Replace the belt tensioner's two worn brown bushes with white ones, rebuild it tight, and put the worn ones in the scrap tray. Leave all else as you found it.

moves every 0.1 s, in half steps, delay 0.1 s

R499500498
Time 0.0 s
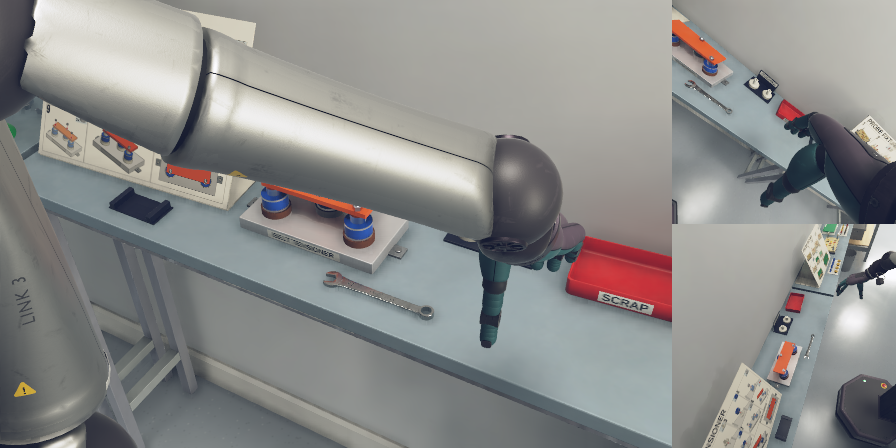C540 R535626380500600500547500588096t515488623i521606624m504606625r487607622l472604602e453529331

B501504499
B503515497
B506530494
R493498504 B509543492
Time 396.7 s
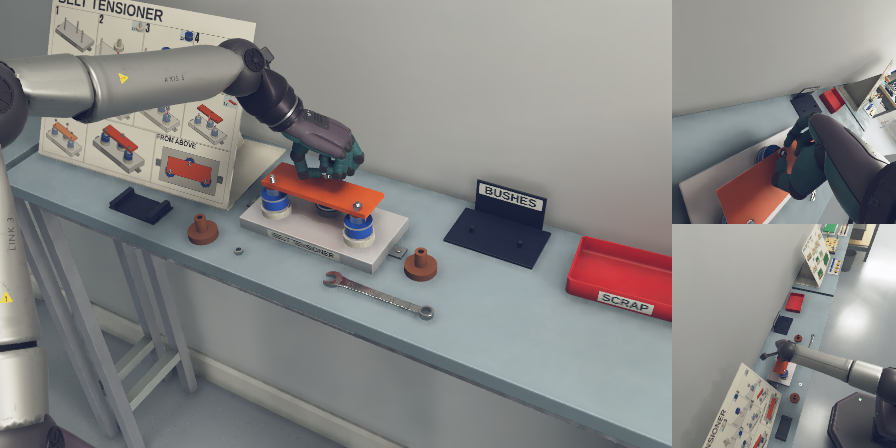C540 R488665482498600499597502524010t517530606i518565608m507545568r490541560l478540554e408582408

R500496500504378498500m499499505r500500502l500500503
R500492500504384498500m500500502r500500502l500500502
R502492499504388498500m500500502r500500502
R502490499504386498500m500500501r500500502
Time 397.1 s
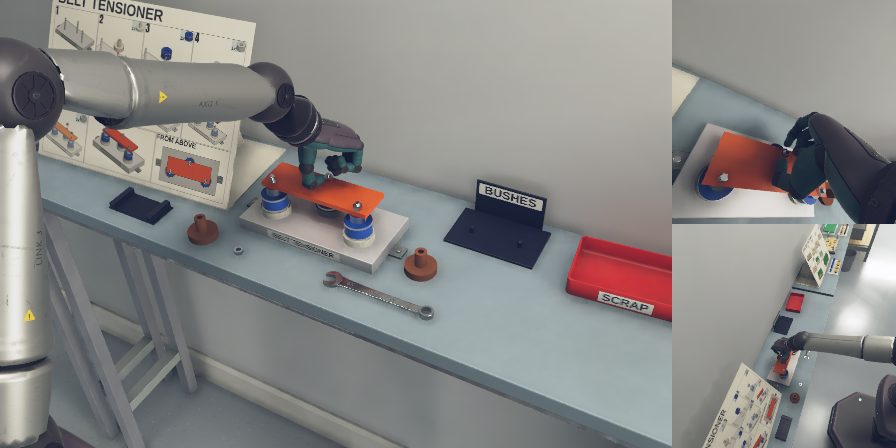C540 R488666482499600498561502579009t517530606i518565608m506544573r490540563l478540558e429574394

R503490501504382500500r500500502l501500501
R503490501505376502500r500500502
R501490502505368502500
R503492501505364504500l500499501
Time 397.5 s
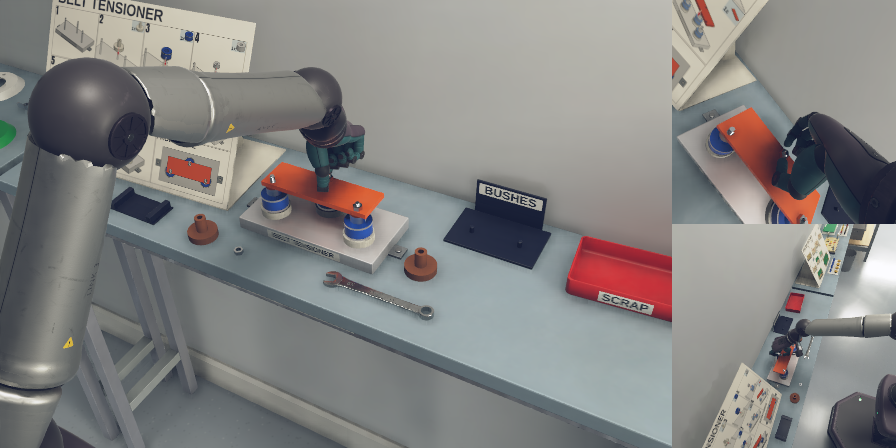C540 R488666482501600498501502600009t517530606i518565608m506544574r490540565l479540559e451580386

R502494499505362504500e606600534
R503498496502374504500
R500502496502390504500
R500504496501422502500
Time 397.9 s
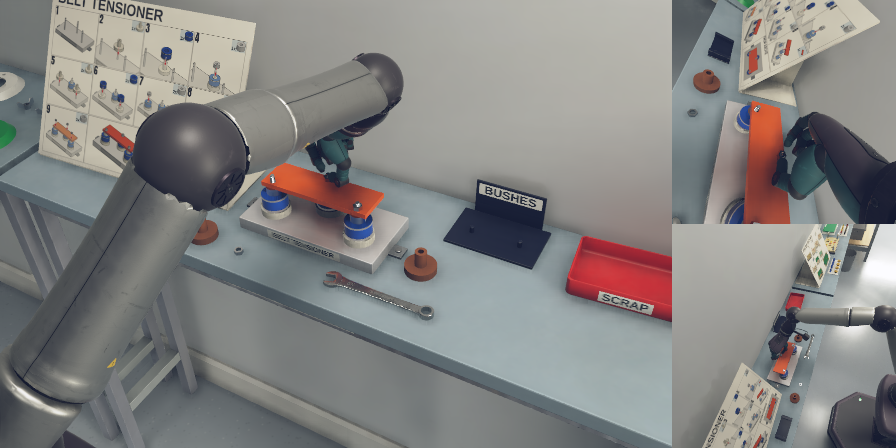C540 R488665483501600500435501576009t517530606i518565608m506544574r490540566l478539560e465594392

hold
hold
hold
hold
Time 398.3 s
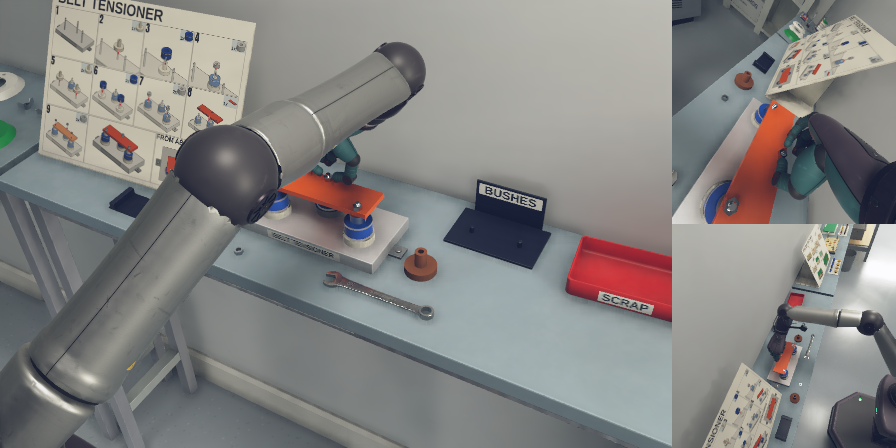C540 R488665483500600500417500556009t517530606i518565608m506544574r490540566l478539560e468600396

hold
Rt500505500i500495500
R499498498500504500500
R499498498500506500500
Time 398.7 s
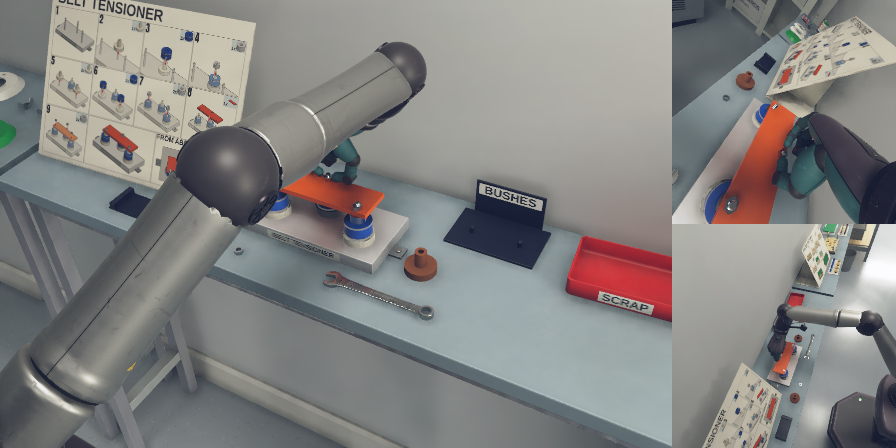C540 R488666483500600500417500556006t517532606i518562608m506544574r490540566l478539560e468600396

R499498498500512500500i501495500
R499500498500530500500t500496500i500495500
R499500498500554500500i501495500
R500500496500584500500t501503498i501497498m500500499r500500499l500500499
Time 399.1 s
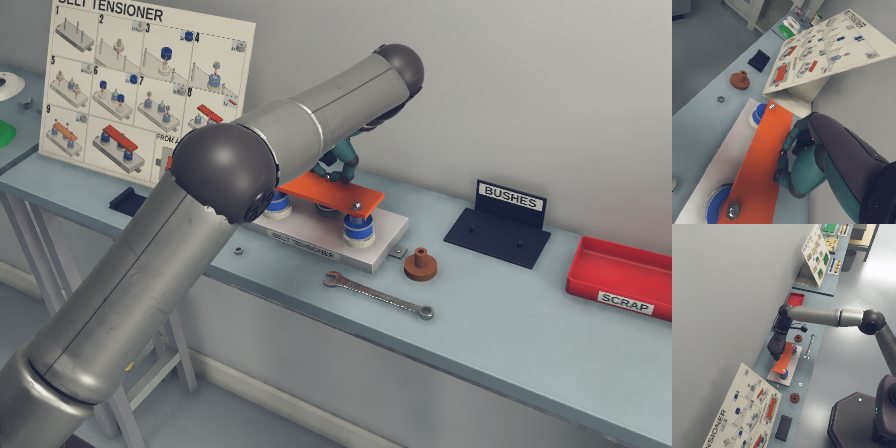C540 R488666483500600500423500564003t517532606i518558608m506544574r490540566l478539560e467598395

R502498495500610500500i501497497m500500498r500500498l501501498
R503498494502626499500t501506498i501496497m500500497r500500497
R501498493502634499500t501506498i501494497l500501498
R499500494502632499500m500500498r500501498l500500498
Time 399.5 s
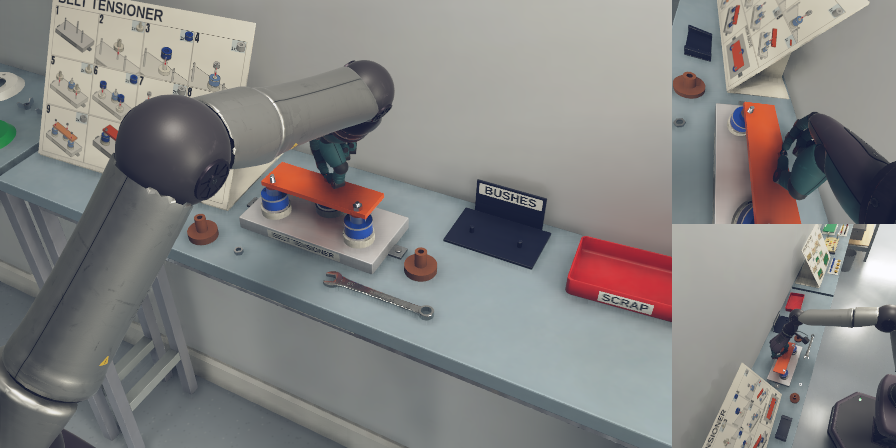C540 R488666483500600499480501598002t517534606i519558608m506544571r490540563l479540557e455582386

R499500494502628499500t501506498i501492496
R497500495502620499500t502507497i501491495m500500499
R497500495502614499500
R497500495502610499500
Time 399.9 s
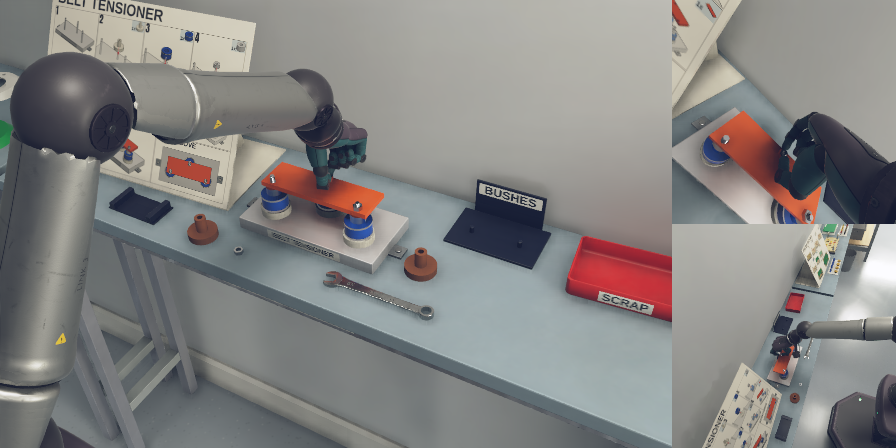C540 R488666482499600499546501589002t515534606i518559608m506544570r490541562l479540556e434575391

R496500497501610497500t503508496i502489494m500500498r500500499l500501499
R496500497501614497500
R496498500500622496500t503509496i502489494r500500498
R494496501498630496500
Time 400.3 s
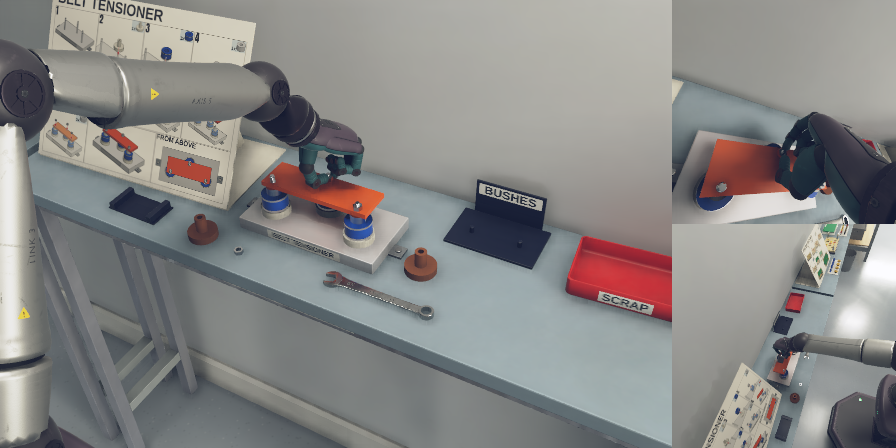C540 R489666481498600500585502553001t515535605i518558608m506544568r490541561l478540555e418577401

R492496502498626496500t505510496i503488493m500500499l500500499
R493496504498616496500
R492498506500602496500t506512494i501487492r500501499
R493498508498590496500
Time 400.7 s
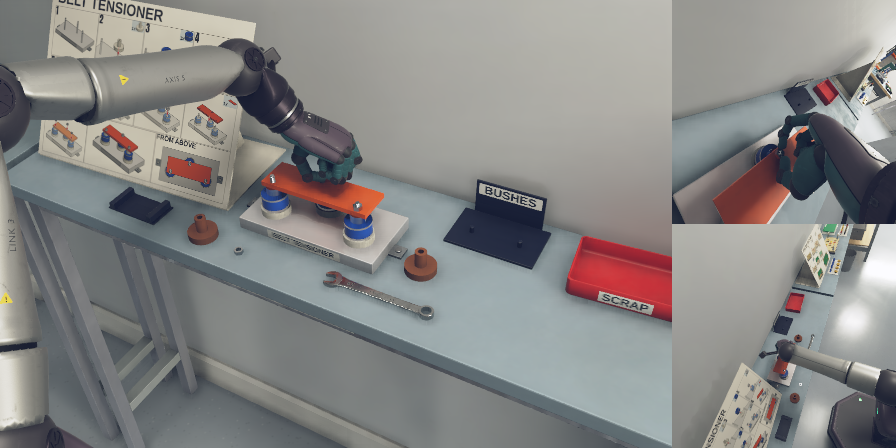C540 R488666481499600501598501481000t512535606i525556608m506544567r490541560l478541554e403592419

R493500508499576498500t509514492i497487491m500500499l501500499
R493500508499562498500i502489493r500500499
R496500509500548500500t510515491
R496500509500538500500
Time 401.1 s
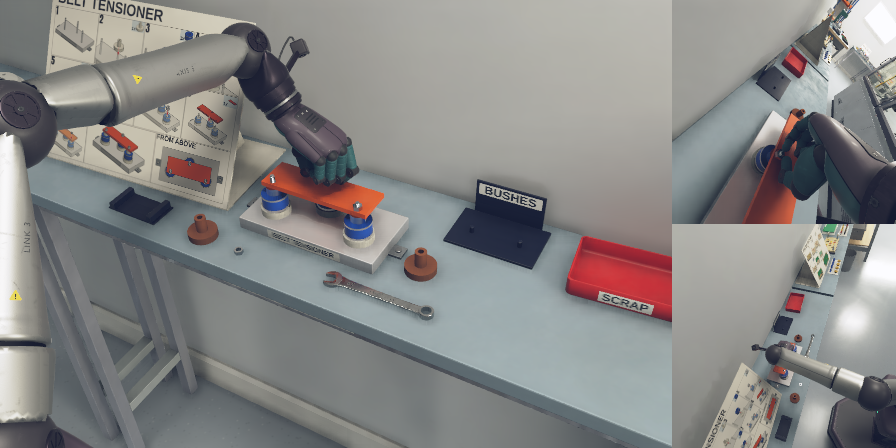C540 R488666480500600500586500449000t511536606i519555607m506544566r490542559l479541554e405600425

R498500510500524500500t508515491i503487492m500501499
R498500510
Rt508515490i503486491r500501499l500501499
hold
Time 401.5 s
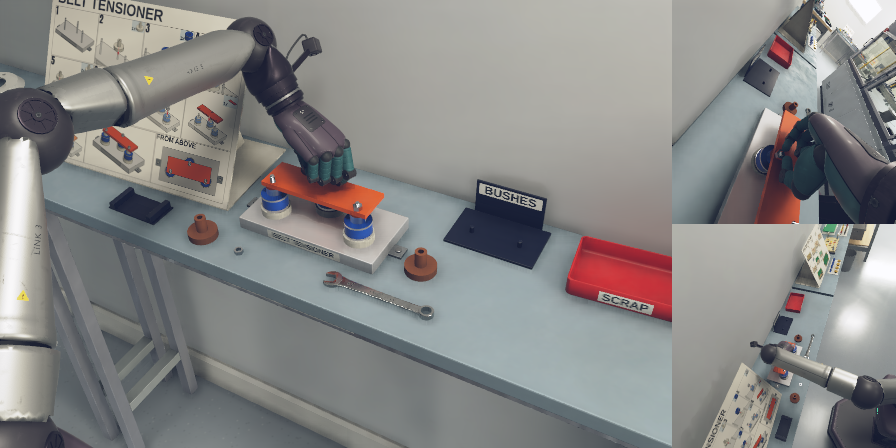C540 R487666480500600500578500438000t511536606i519555607m506545565r490542559l479541553e408604428

Rt509516490i504485490m500500499
hold
R498498510i503486490
R498498510501496502500t508509495i502493495m500500502r500499502l500500501
R498494510501482502500t506499500i500503499m500499507r500499503l501497503e487494498
R500488509500450500500t505493501i498508501m500500506r500498507l500499504e467466477
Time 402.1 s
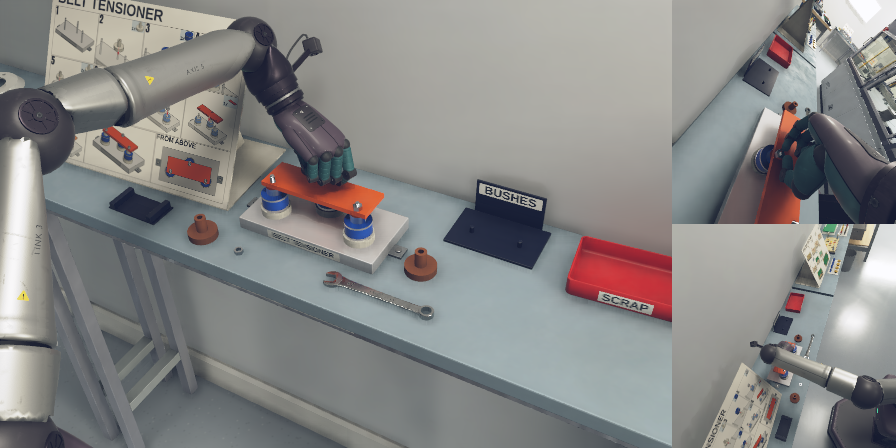C540 R487666480500600500578500438000t511538605i520556607m506545566r490542559l478541553e408604428

R502482508500418500500t506491501i498509501m500500506l500499503
R503480501500398500500t505493501i498507501m500499504r500499505
R502480495500388500500t502498500i499502500m500499503l500500502
R500486496502384499500i500499500
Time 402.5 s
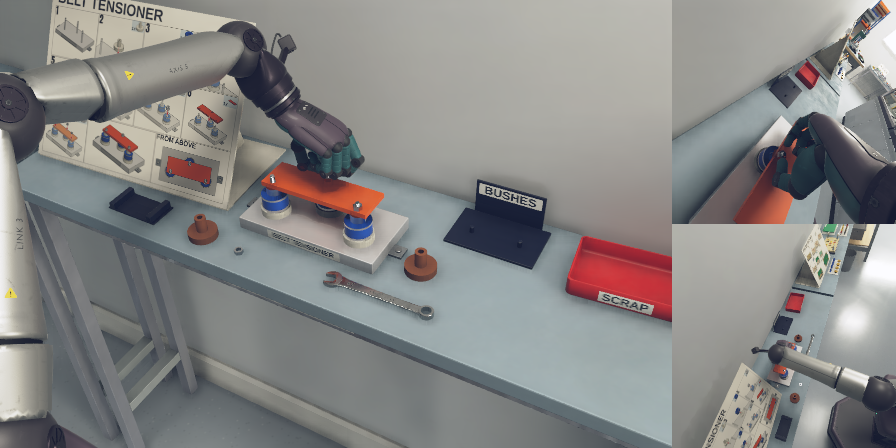C540 R488663482499600500597501475011t517529607i517566608m506543573r490540566l478540557e403596422

R498492496501396497500l500500502
R499496498501428497500l501499502
hold
hold
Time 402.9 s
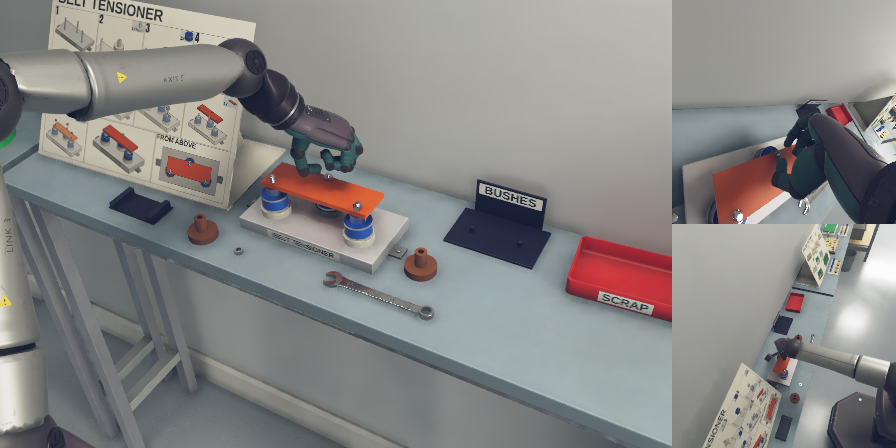C540 R488662482500600500597500526009t517530606i518564608m506543574r490540566l479539559e405583410

hold
hold
R501506497500472500500
R499512498501446502500
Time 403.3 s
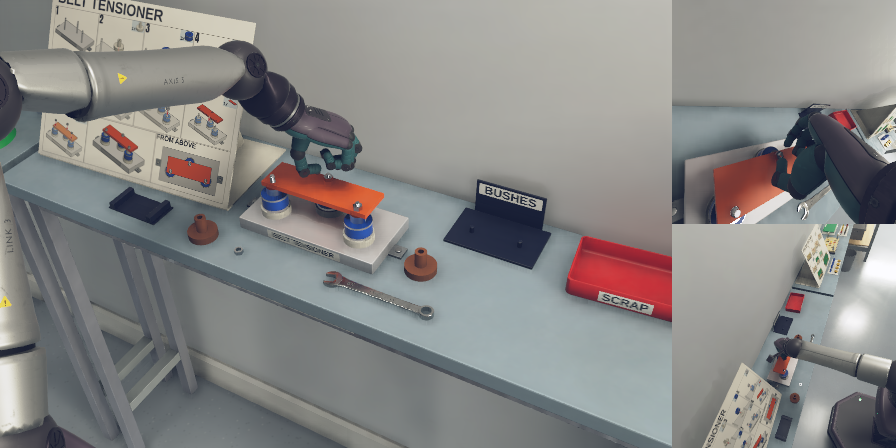C540 R488662482500600500595500530009t517530606i518564608m506543574r490540567l479539560e406582408

R501512497501424502500
R502506499502420499500
R502504499502440499500
R501508497502464499500
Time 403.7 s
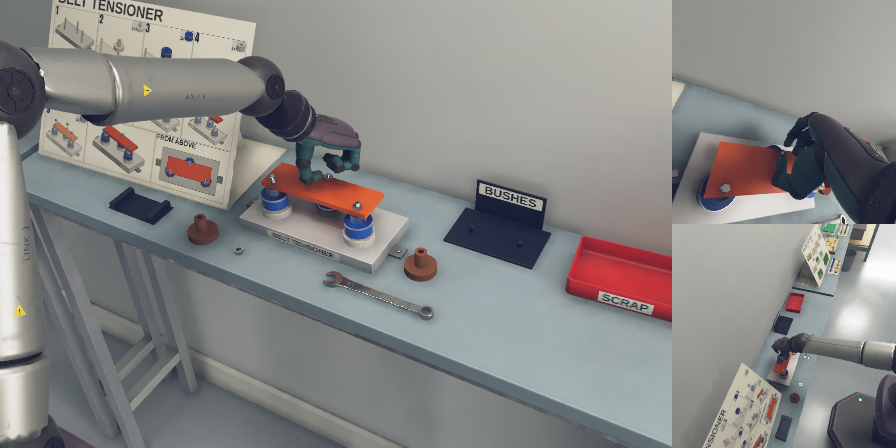C540 R488665482499600499577501564009t517530606i518564608m506543574r490540567l479539560e416577401

R499510498
R499512498
hold
hold
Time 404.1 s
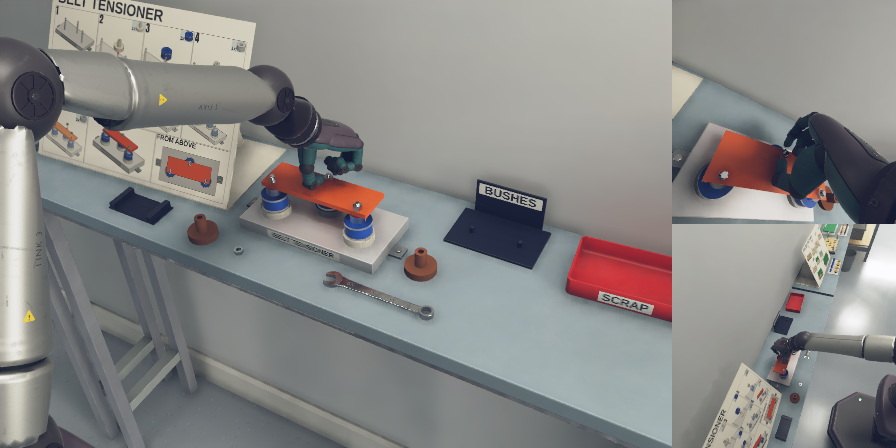C540 R488666482500600500570500571009t517530606i518564608m506543574r490540567l479539560e421575398

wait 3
Rt500504500i500495500
R501500497500502500500i501495500
Ri501495500
R501500497500504500500t500502501i501495500
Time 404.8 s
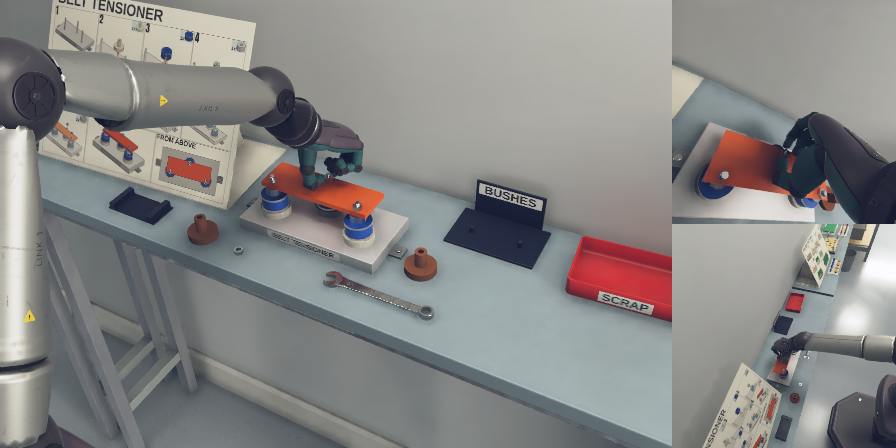C540 R488666482500600500570501571005t517532606i518561608m506543574r490540567l479539560e421575398

R499500498502504499500t500501499i500496498r500500499
R498500496500508500500t501510495i502488493m500500498r500500497l500500498
R498502496500516500500t503518489i504482487m500500497l500500497
R500500496500528500500t503520488i505480485m500500497r500500497l501500497
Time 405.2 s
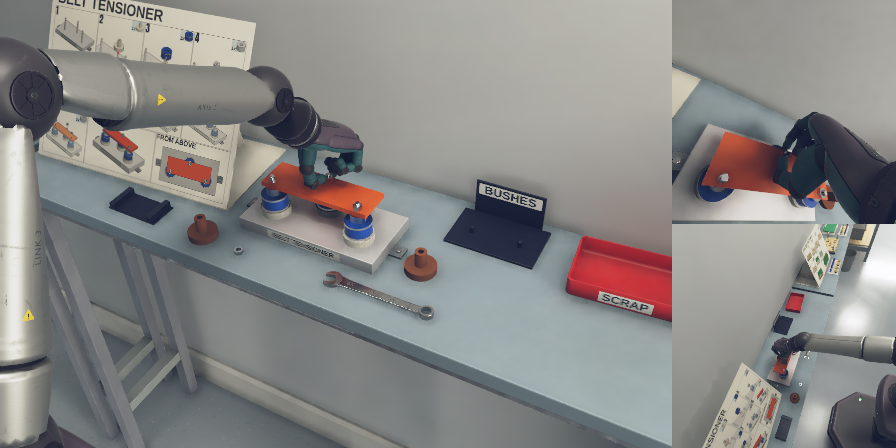C540 R488666482500600500573500569003t517533606i518560608m506543573r491540565l479539559e419576399

R500500496500542500500t503522487i505478484m500500497r500500497l501500497
R500500496500556500500m500500497
R500500496500564500500m500500497r500500497l500500498
R499500494499568498500m500500497r499500497l500500498
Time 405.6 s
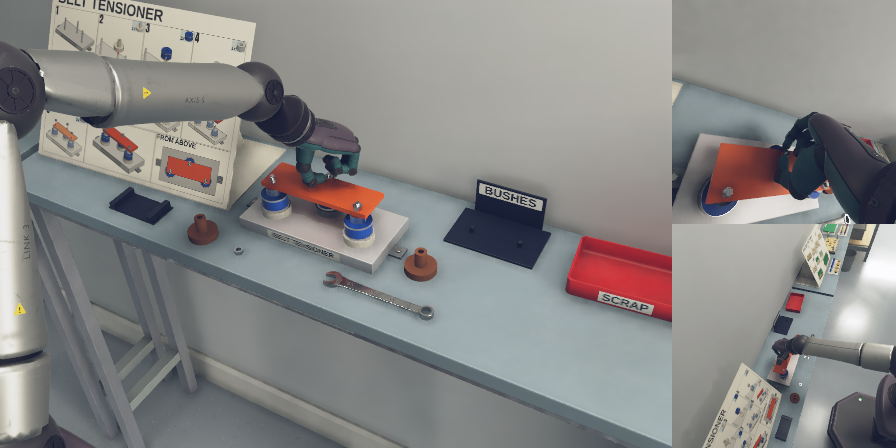C540 R488666483499600500586501551002t515534606i519559608m506543569r491540561l480539555e411580406

R499500494499570498500
R500500491499570498500t507521487m500500497r500501497l500501498
R500500491500564500500
R500500491500556500500
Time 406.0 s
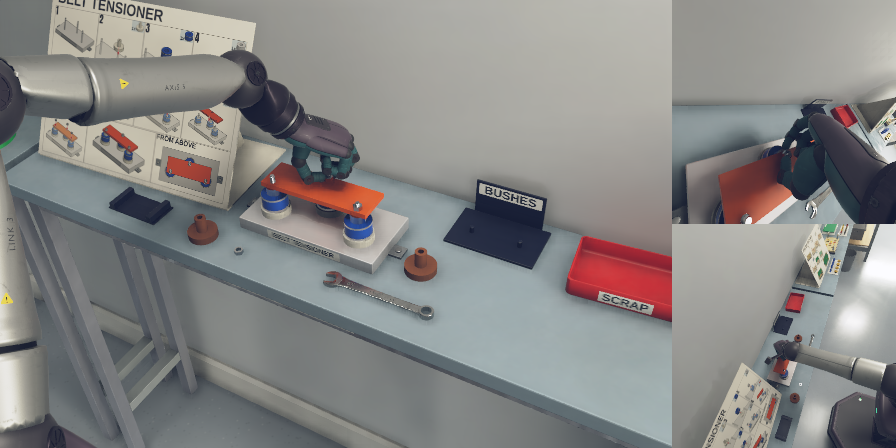C540 R488666483500600500598500521002t512535606i519559608m506543566r490540559l479539553e404585412

R501500488500546500500t509521487m500501498r499501499l500501499
R501500488498536501500
R500500487498524501500t508520487r499501499l500501499
hold
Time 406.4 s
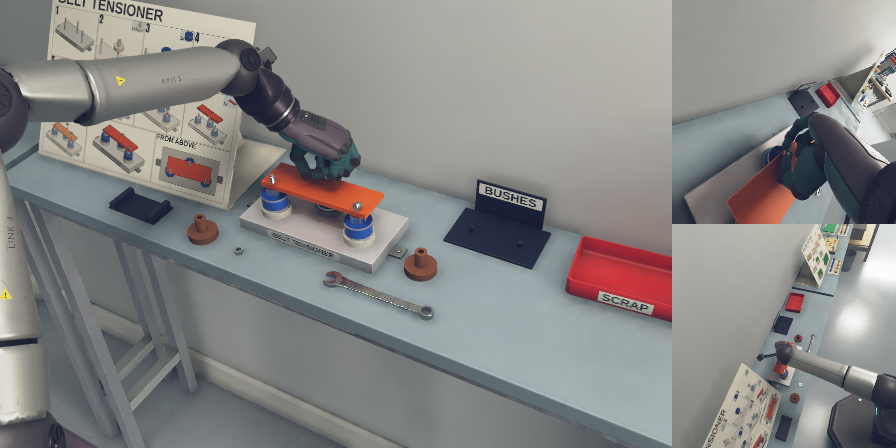C540 R488666483500600501600500494002t512535606i519559608m507544564r490541557l478541552e401591418

hold
Rm500501499r500502499l500501499
hold
hold
R500496484t507518489i503481487m500500501r500500501l500500501
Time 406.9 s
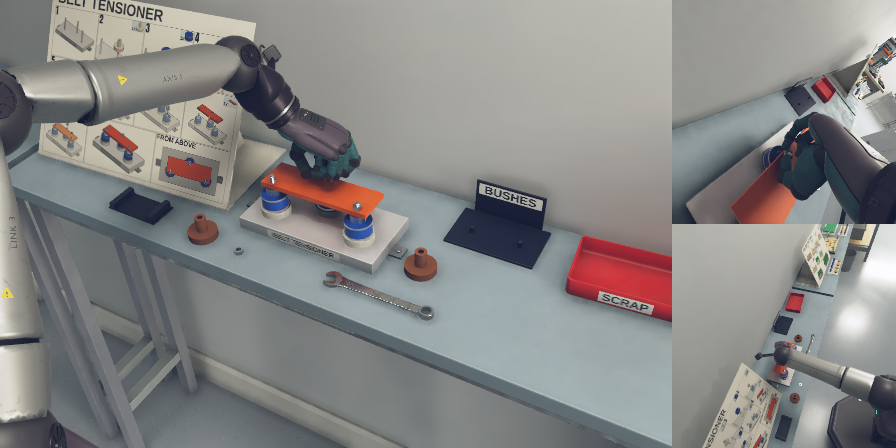C540 R488666484500600500599500489001t513535606i519558608m506545562r490543556l478542551e401593419

R500492484t506510494i501490493m500499505r500500503l501498503
R500486484t505499500i499502498m500499508r500498507l501498506
R500478484t503493502i499507500m500501507r500498508
R500474487t499492503i498507501m500500506l500499503
R500476496t499494501i499505501m500499505r500499503l500500502
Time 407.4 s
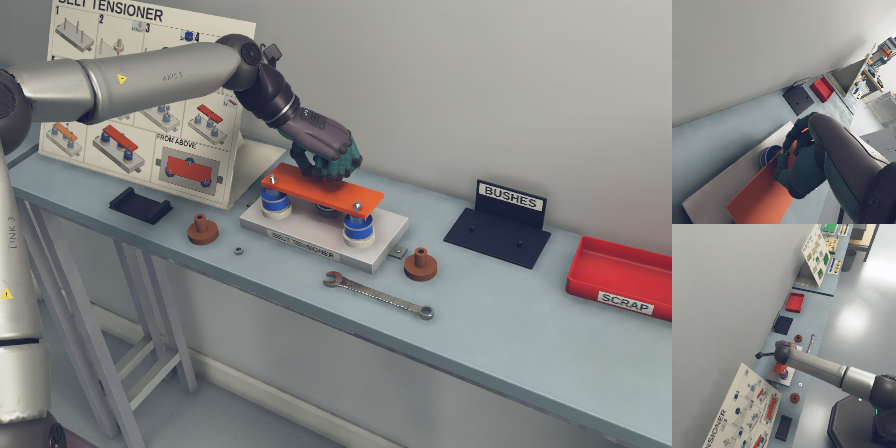C540 R488665482500600499599500489004t518534606i519561607m506544570r490541562l479540556e401592419

Rt500498499i500501500r500500502l500500502
Rt500501499
Ri500499500r500500501
Rl501500501
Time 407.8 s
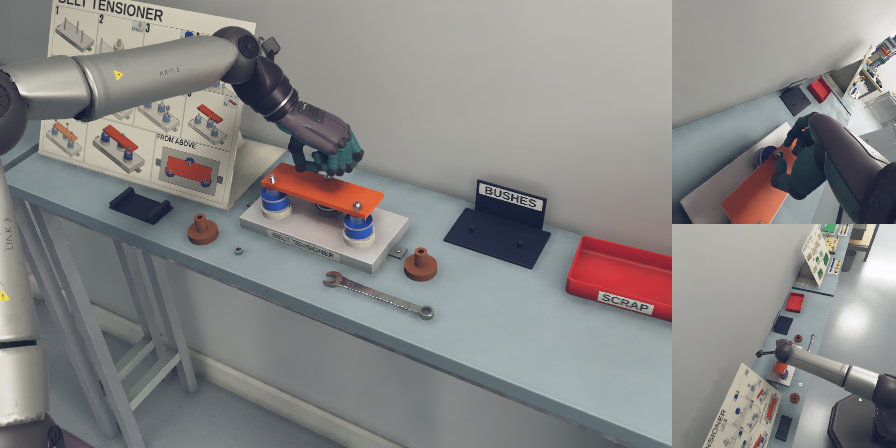C540 R488662482500600500599500488010t517529607i518565608m507543574r490541566l478540558e401591418

hold
Rl500499501
hold
hold
R503498496l501500500
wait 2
R501490497t500499500i500501500
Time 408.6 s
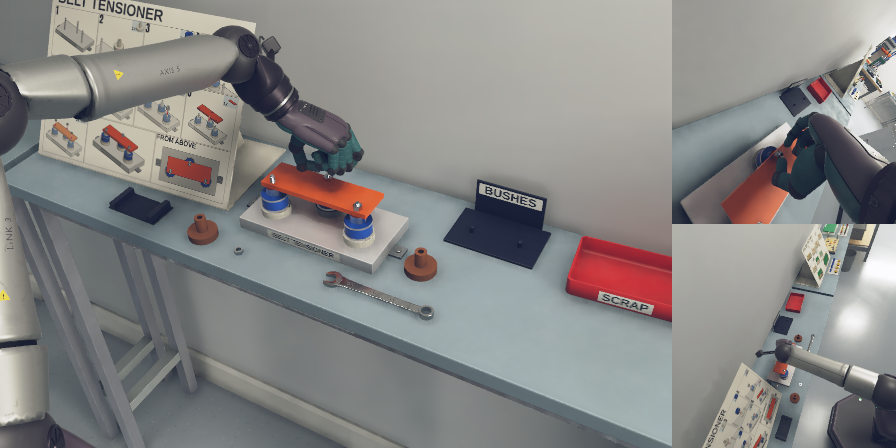C540 R488662482500600500599500488009t517530607i518564608m507543575r490540566l479539560e401591418

R498484496500496500500
R488480490500472500500
R475482484500444500500
R461486478501416502500
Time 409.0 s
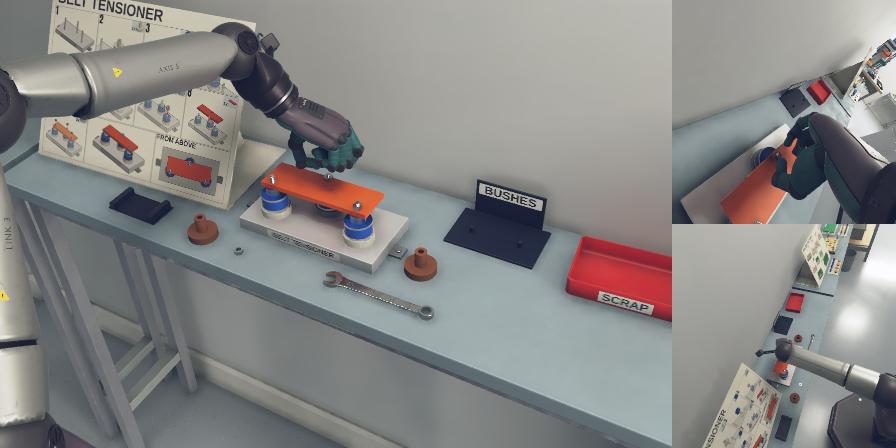C540 R487660481500600499600500496010t517529607i518565608m507543575r490540566l479539560e401587414

R452492474501396502500
R446498472503384501500
R444498471502380499500
R444496471502382499500
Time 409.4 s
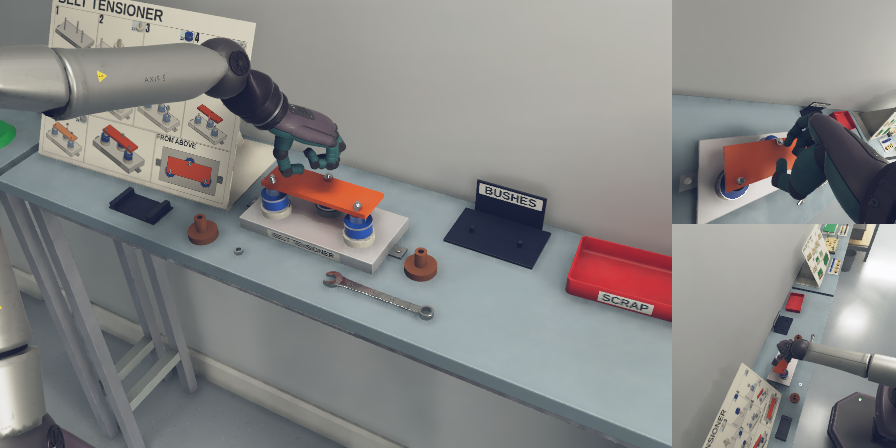C540 R480660478499600499587502550010t517529607i518565608m507543575r490540566l479539560e408573395

R446494472504386498500
R449494473504390498500
R452492474504392500500
R450492474503390501500
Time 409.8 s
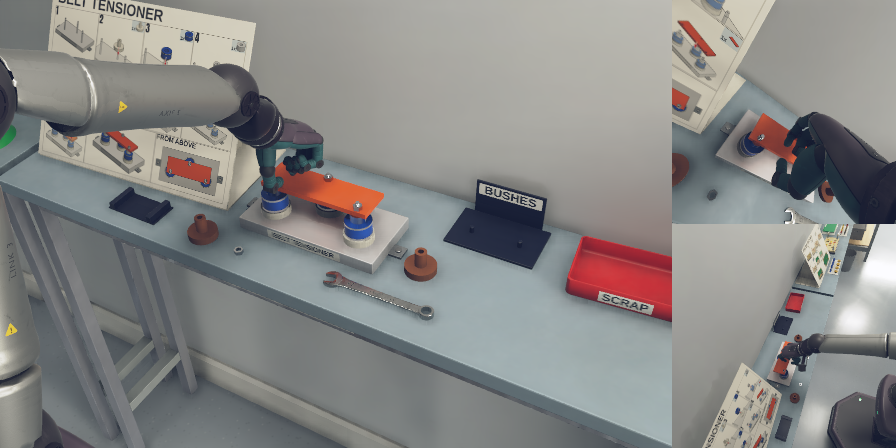C540 R472660474500600499548501588010t517529607i518565608m507543575r490540566l479539560e419568382

R448492475503384501500e565504472
R446494475504380503500
R446496475502376504500
R445500473502378504500
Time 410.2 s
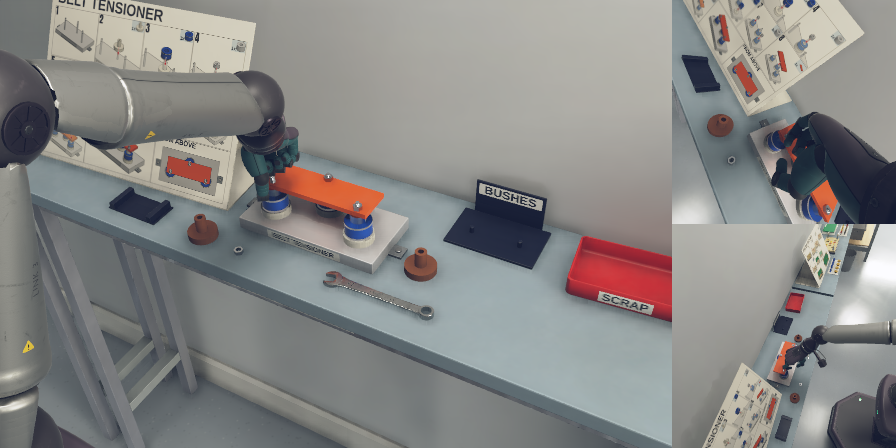C540 R463659469501600499479501598010t517529607i518565608m507543575r490540566l479539560e431568376

R447504474500382504500
R453516475500396504500
R464532479500416504500
R475538484500442504500
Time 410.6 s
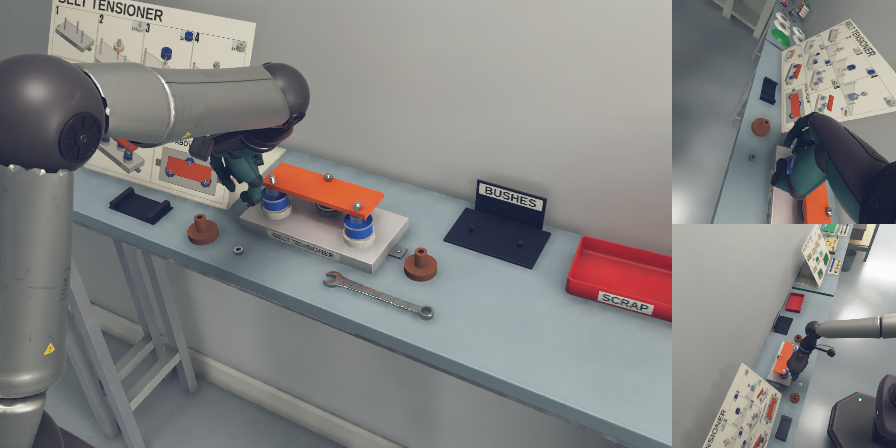C540 R455660466501600500430501571010t517529607i518565608m507543575r490540566l479539560e438571379

R485530490499468503500
hold
hold
hold
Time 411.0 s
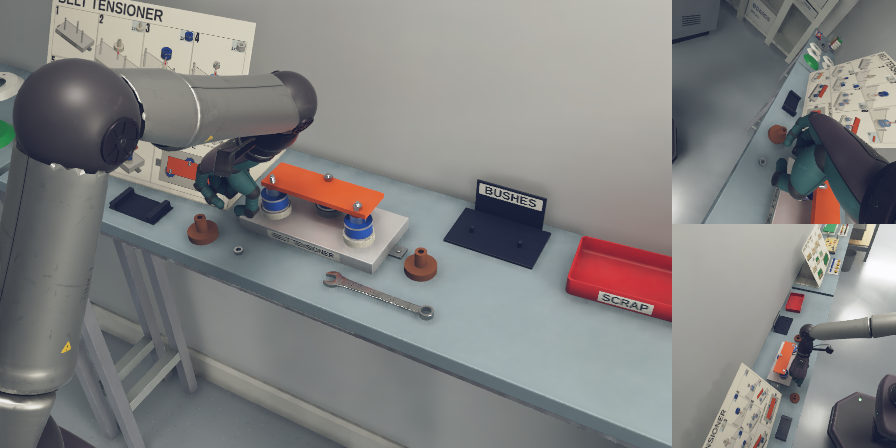C540 R452665464500600500414500551010t517529607i518565608m507543575r490540566l479539560e443574383

hold
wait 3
R500522500500494500500
R500548500500488500500
R501570502500482500500
